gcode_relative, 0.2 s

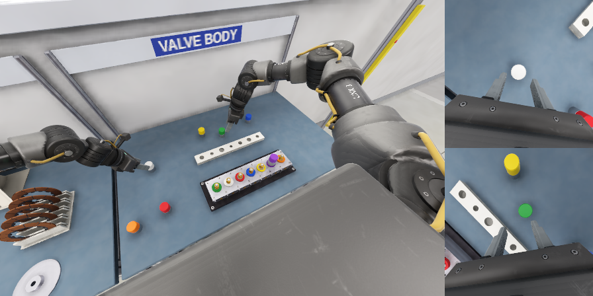R 609 -295 103, 13 24 -96, 87 -50 -1, 51. L 575 148 82, 20 -35 -92, -86 -50 0, 51. Base. Camera 117 -31 652, 54 -26 -80, -43 -90 0

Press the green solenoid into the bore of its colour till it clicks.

T1 G91 G1 X17.2 Y6.5 Z-12.4
